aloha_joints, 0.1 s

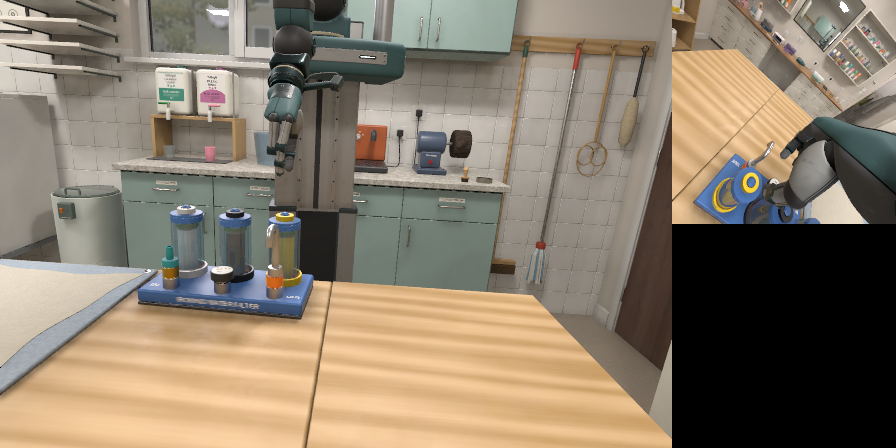R joints 12 48 138 -43 0, 449 -66 238, 0 0 -100, 98 -21 0, 27, tips 15 18 124, 15 76 125, 6 43 74. Torso joints 980. Base. Camera 1137 -35 325, -96 9 -26, 8 100 5
[0.208, 0.840, 2.401, -0.749, -0.001, 0.28, 0.015, 0.018, 0.124, 0.015, 0.076, 0.125, 0.006, 0.043, 0.074, 0.980, 0.000, 0.000, 0.000]

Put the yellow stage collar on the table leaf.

[0.208, 0.916, 2.365, -0.789, -0.001, 0.28, 0.015, 0.017, 0.124, 0.015, 0.076, 0.125, 0.006, 0.043, 0.074, 0.980, 0.000, 0.000, 0.000]
